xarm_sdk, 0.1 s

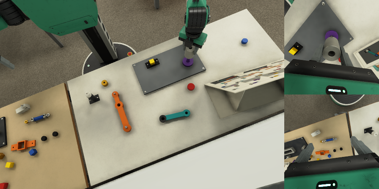R 399 -290 320, 0 0 -100, 0 100 0, 110. L 445 547 133, 1 0 -100, 71 71 0, 46. Camera 899 310 891, -36 -5 -93, 23 96 -14
right.set_servo_cartesian([399.1, -290.5, 320.4, -179.9, -0.1, 180.0])
right.set_gripper_position(850)
left.set_servo_cartesian([445.0, 547.4, 133.1, 179.7, 0.4, 134.9])
left.set_gripper_position(353)

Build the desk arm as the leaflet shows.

right.set_servo_cartesian([398.8, -290.5, 320.4, -179.9, -0.1, 180.0])
left.set_servo_cartesian([445.3, 547.6, 128.0, 179.7, 0.3, 134.9])
left.set_gripper_position(275)
